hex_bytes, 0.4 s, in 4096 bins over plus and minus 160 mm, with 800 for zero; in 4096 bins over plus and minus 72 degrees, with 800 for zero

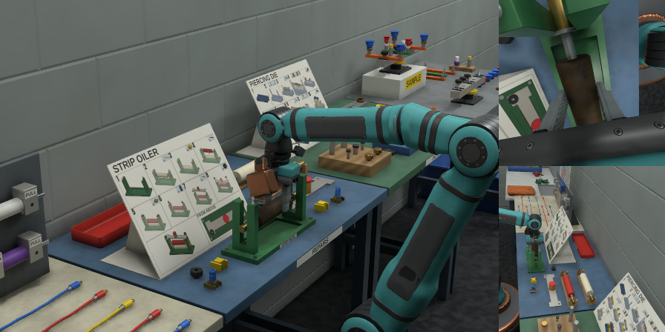R 77 818 1963, 0 100 0, 84 0 -54, 43. Base. Camera 1724, 0 34 94, 100 0 0

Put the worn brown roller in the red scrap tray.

7F77F647E800800800B1F800800800
